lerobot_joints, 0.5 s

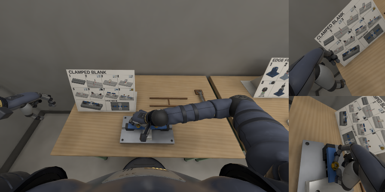R joints 60 30 -102 121 26 -54 51, 352 31 81, -1 2 -100, 55 83 1, 3, tips 8 33 107, 26 60 109, 7 44 72, -10 41 63, -22 41 57. L joints 99 116 -99 132 82 -55 8, 351 429 272, 0 0 -100, -98 18 0, 49, tips 15 -15 124, 24 -78 125, 6 -79 125, -10 -40 66, -21 -39 60. Torso joints 838. Base. Camera 124 -1 680, 59 -1 -80, -1 -100 0
{"right_j1.pos": 60.4, "right_j2.pos": 30.3, "right_j3.pos": -101.5, "right_j4.pos": 121.0, "right_j5.pos": 26.3, "right_j6.pos": -53.8, "right_j7.pos": 50.7, "right_grip.pos": 4, "right_thumb_x.pos": 8.2, "right_thumb_y.pos": 33.5, "right_thumb_z.pos": 106.9, "right_index_x.pos": 26.4, "right_index_y.pos": 59.6, "right_index_z.pos": 108.8, "right_middle_x.pos": 6.6, "right_middle_y.pos": 44.1, "right_middle_z.pos": 71.8, "right_ring_x.pos": -10.2, "right_ring_y.pos": 41.3, "right_ring_z.pos": 63.2, "right_little_x.pos": -21.7, "right_little_y.pos": 40.6, "right_little_z.pos": 57.1, "left_j1.pos": 99.0, "left_j2.pos": 115.6, "left_j3.pos": -98.5, "left_j4.pos": 131.7, "left_j5.pos": 82.4, "left_j6.pos": -55.4, "left_j7.pos": 7.6, "left_grip.pos": 51, "left_thumb_x.pos": 14.9, "left_thumb_y.pos": -14.5, "left_thumb_z.pos": 124.4, "left_index_x.pos": 23.5, "left_index_y.pos": -78.2, "left_index_z.pos": 125.4, "left_middle_x.pos": 6.4, "left_middle_y.pos": -78.6, "left_middle_z.pos": 125.1, "left_ring_x.pos": -9.7, "left_ring_y.pos": -40.4, "left_ring_z.pos": 66.1, "left_little_x.pos": -21.4, "left_little_y.pos": -38.8, "left_little_z.pos": 59.5, "t1.pos": 838.0, "forward.pos": 0.0, "left.pos": 0.0, "turn_left.pos": 0.0}

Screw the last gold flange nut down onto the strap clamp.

{"right_j1.pos": 60.3, "right_j2.pos": 30.3, "right_j3.pos": -101.6, "right_j4.pos": 120.9, "right_j5.pos": 26.2, "right_j6.pos": -53.8, "right_j7.pos": 50.7, "right_grip.pos": 10, "right_thumb_x.pos": 17.4, "right_thumb_y.pos": 29.5, "right_thumb_z.pos": 106.7, "right_index_x.pos": 18.5, "right_index_y.pos": 64.6, "right_index_z.pos": 108.7, "right_middle_x.pos": 6.5, "right_middle_y.pos": 44.1, "right_middle_z.pos": 71.9, "right_ring_x.pos": -10.2, "right_ring_y.pos": 41.3, "right_ring_z.pos": 63.0, "right_little_x.pos": -21.2, "right_little_y.pos": 40.6, "right_little_z.pos": 56.7, "left_j1.pos": 99.0, "left_j2.pos": 115.6, "left_j3.pos": -98.5, "left_j4.pos": 131.7, "left_j5.pos": 82.5, "left_j6.pos": -55.4, "left_j7.pos": 7.5, "left_grip.pos": 51, "left_thumb_x.pos": 15.0, "left_thumb_y.pos": -14.6, "left_thumb_z.pos": 124.4, "left_index_x.pos": 23.4, "left_index_y.pos": -78.1, "left_index_z.pos": 125.3, "left_middle_x.pos": 6.4, "left_middle_y.pos": -78.4, "left_middle_z.pos": 125.0, "left_ring_x.pos": -9.7, "left_ring_y.pos": -40.6, "left_ring_z.pos": 65.6, "left_little_x.pos": -21.2, "left_little_y.pos": -38.6, "left_little_z.pos": 59.7, "t1.pos": 838.0, "forward.pos": 0.0, "left.pos": 0.0, "turn_left.pos": 0.0}
